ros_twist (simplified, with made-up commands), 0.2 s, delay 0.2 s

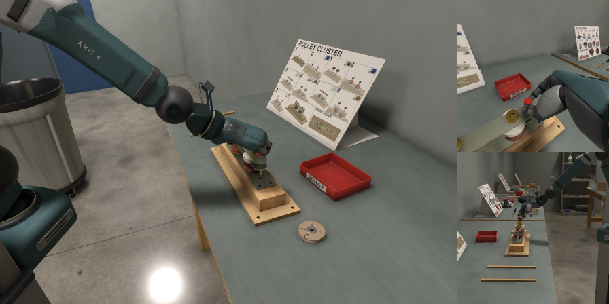R 285 -525 142, 59 -22 -78, -34 -94 0, 4, tips 17 33 124, 17 60 125, 7 45 62. Base. Camera -323 -593 505, 84 20 -51, 19 -98 -7

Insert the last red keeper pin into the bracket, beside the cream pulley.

twist: {linear: {x: 0.002, y: 0.000, z: -0.014}, angular: {x: 0.00, y: 0.00, z: 0.00}}
gripper: {position: 0.000}
thumb: {thumb_x: 0.000, thumb_y: 0.000, thumb_z: 0.000}
index: {index_x: 0.000, index_y: 0.000, index_z: 0.000}
middle: {middle_x: 0.000, middle_y: 0.000, middle_z: 0.000}
cmd_vel: {linear: {x: 0.000, y: 0.000}, angular: {z: 0.00}}
